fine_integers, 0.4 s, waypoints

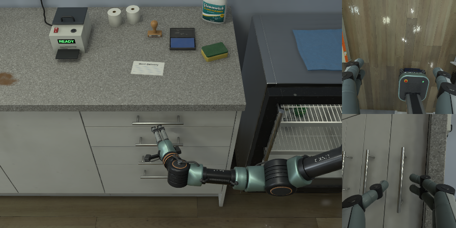R 675 -500 59, 33 -88 -34, 12 -32 94, 39, tips 0 -29 145, 12 28 147, -12 28 147. L 657 237 120, 0 0 -100, 0 -100 0, 126, tips 0 75 145, 12 -74 147, -12 -74 147. Camera 602 325 1172, 2 -64 -77, -100 -1 -1
67541,-50001,5867,18985,3449,2374,3936,0,-2870,14531,1152,2775,14651,-1151,2775,14651,65682,23721,11994,-31401,2,11,12610,0,7515,14544,1152,-7410,14652,-1151,-7410,14652

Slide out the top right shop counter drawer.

69097,-57597,3425,19116,3362,2336,3923,0,-2849,14574,1152,2737,14677,-1151,2737,14677,65659,23722,11847,-31404,3,16,12610,0,7516,14543,1152,-7410,14652,-1151,-7410,14652
